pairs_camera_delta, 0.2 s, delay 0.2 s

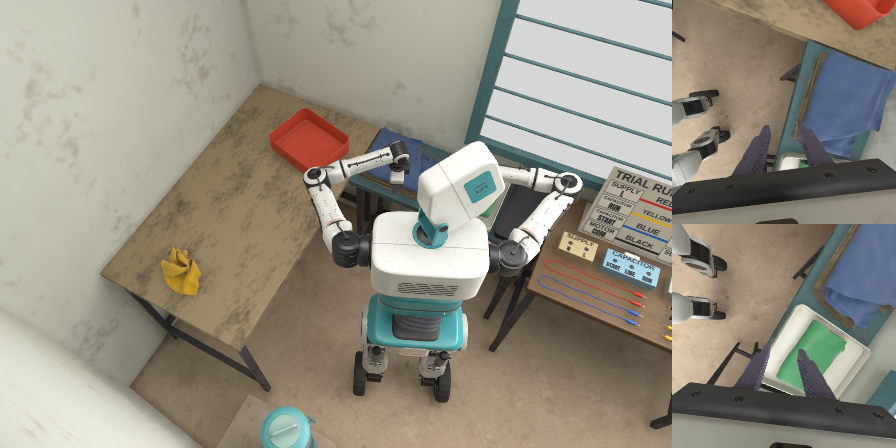R 469 -95 1940, 6 36 93, 9 -93 36, 50. L 232 -154 1985, 6 36 93, 8 -93 36, 50. Base. Camera 2596, -4 -52 -85

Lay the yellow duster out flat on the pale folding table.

R: position x=+0 y=+0 z=+0 rotation rx=+0.1 ry=+0.0 rz=+0.0 | L: position x=-1 y=+1 z=+0 | base forward=-39 left=-5 turn_left=+13.8
